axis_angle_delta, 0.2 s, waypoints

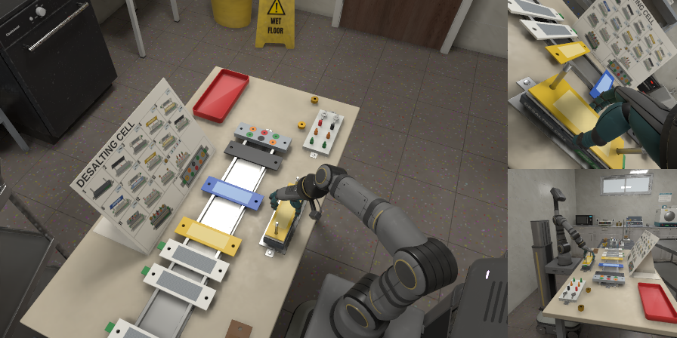R 342 -174 55, -3 2 -100, 100 1 -3, 51, tips 12 6 105, 17 70 105, 4 70 105. Base. Camera 190 391 1033, 24 -54 -80, -92 -40 0

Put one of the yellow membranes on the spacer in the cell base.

position: 0.0 0.0 -0.3; rotation: -0.89 0.20 0.41 0.1; gripper: 3.6; thumb: 0.0 1.6 -0.1; index: 0.1 -0.7 0.0; middle: 0.0 -0.7 -0.1
base: 0.0 0.0 0.0
